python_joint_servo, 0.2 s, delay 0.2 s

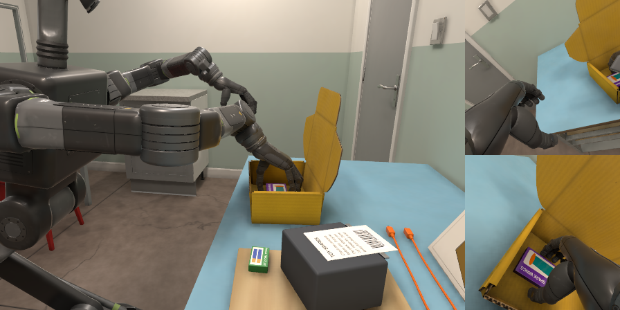R joints 97 10 -94 84 51 -77 80, 592 42 18, 0 0 -100, 100 0 0, 68, tips 15 6 124, 21 87 125, 4 91 125, -13 87 122, -28 89 109. L joints 131 76 -105 127 70 -68 64, 484 291 171, 16 -13 -98, -98 -11 -14, 70, tips 15 -4 125, 21 -89 126, 4 -89 125, -13 -90 121, -27 -90 109. Torso joints 182. Base. Camera 508 -766 356, -4 96 -29, 100 4 0
right.servo_j([1.696, 0.170, -1.640, 1.462, 0.897, -1.343, 1.398])
right.gripper.move(0.068)
right.move_thumb(0.015, 0.006, 0.124)
right.move_index(0.021, 0.087, 0.125)
right.move_middle(0.004, 0.091, 0.125)
right.move_ring(-0.013, 0.087, 0.122)
right.move_little(-0.028, 0.089, 0.109)
left.servo_j([2.290, 1.324, -1.840, 2.210, 1.221, -1.182, 1.118])
left.gripper.move(0.070)
left.move_thumb(0.015, -0.004, 0.125)
left.move_index(0.021, -0.089, 0.126)
left.move_middle(0.004, -0.089, 0.125)
left.move_ring(-0.013, -0.090, 0.121)
left.move_little(-0.027, -0.090, 0.109)
torso.move(0.182)
base.move(0.000, 0.000, 0.000)

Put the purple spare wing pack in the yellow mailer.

right.servo_j([1.725, 0.174, -1.613, 1.466, 0.927, -1.370, 1.376])
right.gripper.move(0.067)
right.move_index(0.021, 0.086, 0.125)
right.move_middle(0.004, 0.090, 0.125)
right.move_little(-0.028, 0.088, 0.110)
left.move_little(-0.028, -0.091, 0.109)
